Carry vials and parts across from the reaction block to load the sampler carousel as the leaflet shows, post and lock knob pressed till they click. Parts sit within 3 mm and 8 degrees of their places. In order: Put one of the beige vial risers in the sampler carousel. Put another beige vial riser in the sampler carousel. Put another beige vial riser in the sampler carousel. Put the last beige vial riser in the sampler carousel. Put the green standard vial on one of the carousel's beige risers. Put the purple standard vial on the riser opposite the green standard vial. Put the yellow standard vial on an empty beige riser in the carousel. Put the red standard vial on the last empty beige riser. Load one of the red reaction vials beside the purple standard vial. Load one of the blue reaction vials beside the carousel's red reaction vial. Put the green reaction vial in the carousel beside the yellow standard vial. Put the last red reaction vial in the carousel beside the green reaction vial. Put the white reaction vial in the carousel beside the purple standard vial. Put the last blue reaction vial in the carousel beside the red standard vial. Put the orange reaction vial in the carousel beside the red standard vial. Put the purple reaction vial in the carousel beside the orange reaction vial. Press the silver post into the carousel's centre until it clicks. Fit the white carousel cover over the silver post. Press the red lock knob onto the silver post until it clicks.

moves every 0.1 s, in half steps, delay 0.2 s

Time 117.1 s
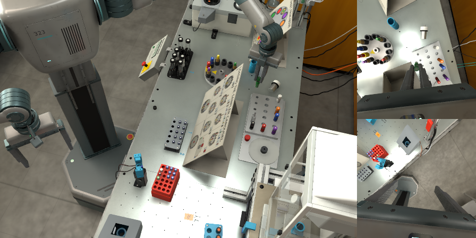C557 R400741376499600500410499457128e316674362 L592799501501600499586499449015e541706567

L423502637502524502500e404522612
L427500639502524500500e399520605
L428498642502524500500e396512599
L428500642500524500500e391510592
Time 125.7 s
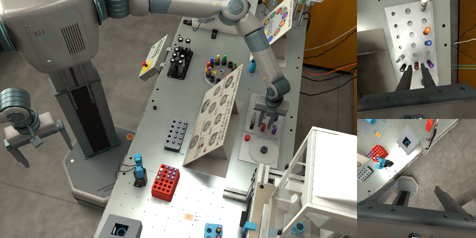C557 R400741376499600500410499457128e316673362 L598824454500600499596500472029e553711511

L498498502500500500471
hold
hold
hold
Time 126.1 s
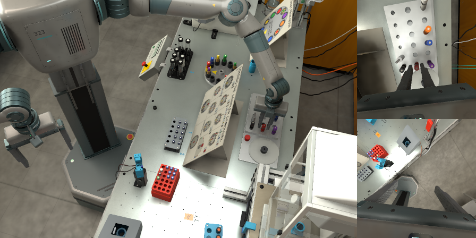C557 R400741376499600500410499457128e316673362 L598826453500600499596500472016e553711511

L498494502
L498482502
L499464504
L500440502
L497418504
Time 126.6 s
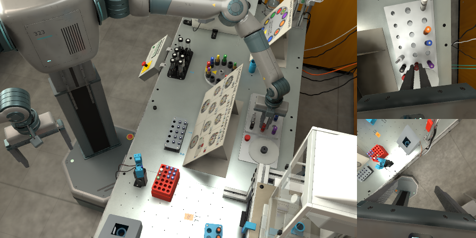C557 R400741376499600500410499457128e316673362 L598825454500600499596500472015e553711511

L498398512500498500500e503452535
L495384524500496500500
L491384551500492500500
L487390577500488500500e491474608
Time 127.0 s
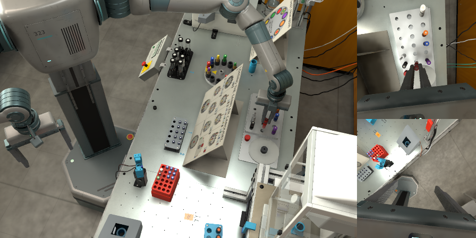C557 R400741376499600500410499457128e316673362 L598813454500600499596499472015e554706516

L483408609502482500500
L478424630502478502500
L474444644502476502500
L474460648500476502500
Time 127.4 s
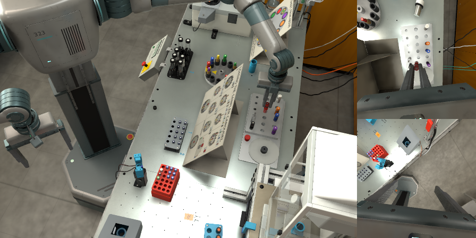C557 R400741376499600500410499457128e316674362 L597798463501600499597499477015e552700532

L472472650500474500500
L470476649502474500500
L465480651502474500500
L461486650502474502500
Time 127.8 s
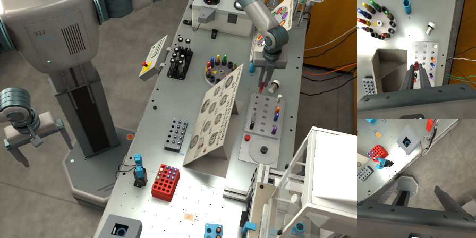C557 R400741377499600500410499457128e316674362 L594791488501600499600499492015e546703555

L456492647500474502500e424536615
L450498645500474500500e418534610
L446504642500474500500e413532605
L446512644502474500500e410526599
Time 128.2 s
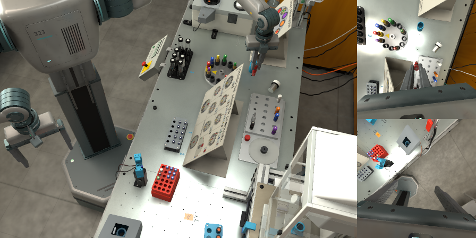C557 R400741376499600500410499457128e316674362 L589789511500600499600500506015e536708575

L444520644502474502500e407526592
L442530642502474502500e404526586
L440546631500476500500e407522576
L441560619500478500500e412522565
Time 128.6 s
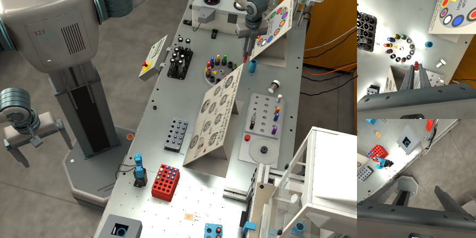C557 R400741377499600500410499457128e316674362 L581791533500600499598500519015e522713591

L453568591500484500500e436522544
L469566562500488500500e460518525
L483554536e481518509
L492538517
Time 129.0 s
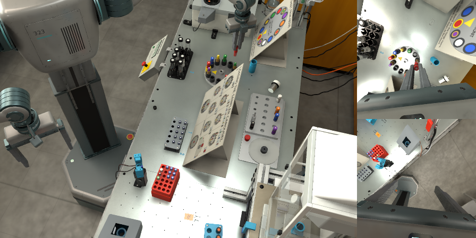C557 R400741377499600500410499457128e316674362 L573800550500600499595500530015e508717602

hold
L495508503
hold
hold
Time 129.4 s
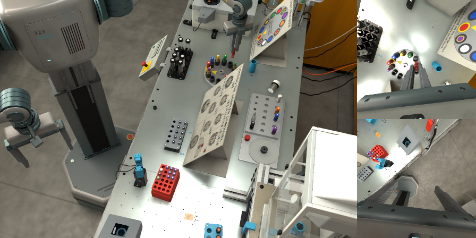C557 R401741376499600500410499457128e316674362 L572806553500600499595500532015e505719604

hold
hold
L496512499
L496528499
L494544501
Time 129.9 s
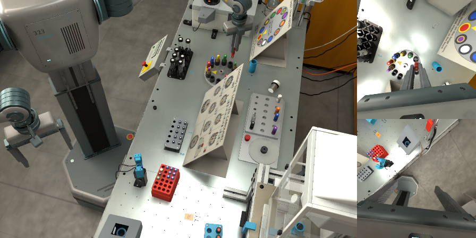C557 R400741377499600500410499457128e316674362 L572807553500600499595500532015e505719604

L494550501e505518493
L494546503
L494540503
L494534503
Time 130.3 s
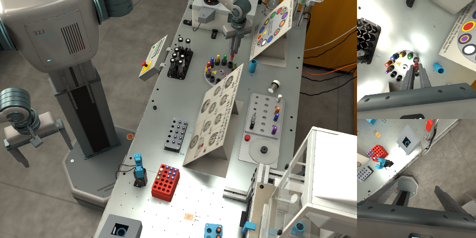C557 R400741376499600500410499457128e316674362 L571812553500600499595500532015e506720603

L496530501
L496532499
L496534499
L496532499e507516491
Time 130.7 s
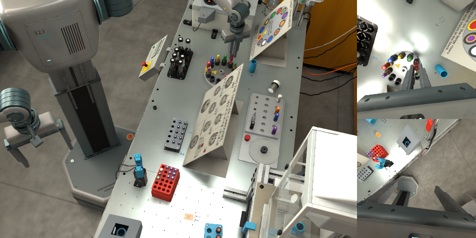C557 R400741377499600500410499457128e316674362 L571818554500600499595500532015e506722602

L498526502
hold
hold
hold
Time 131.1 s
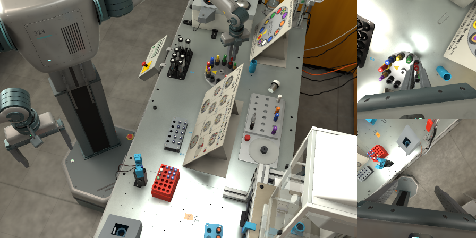C557 R400741376499600500410499457128e316674362 L571824553500600499595500532015e507724601

L498508502
hold
hold
L498508502500500500515
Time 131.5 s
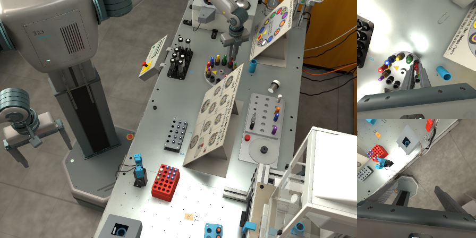C557 R400741376499600500410499457128e317674362 L571824553501600499595500532015e507724601

L496508501500500500514
hold
L498498500
L496492501
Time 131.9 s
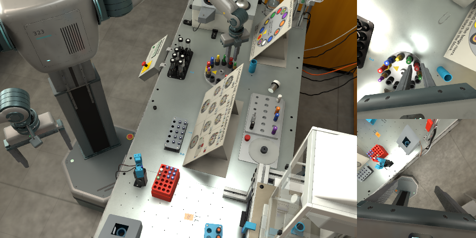C557 R400741376499600500410499457128e317674362 L571825554500600500595500532029e507725601

L496478501
L500462500
L514442486500504500500e510482497
L533428466500510500500e528482484
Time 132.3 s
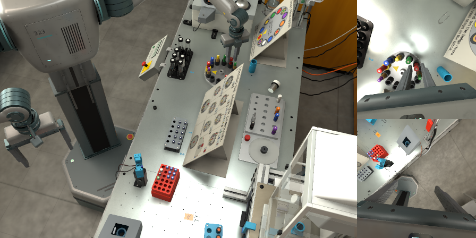C557 R400741376499600500410499457128e316674362 L571824554500600499595500532029e507724601

L557436437500520500500e560478460
L576452415500526500500e586480435
L589470397500532500500e605476413
L596478390500532500500e611472398
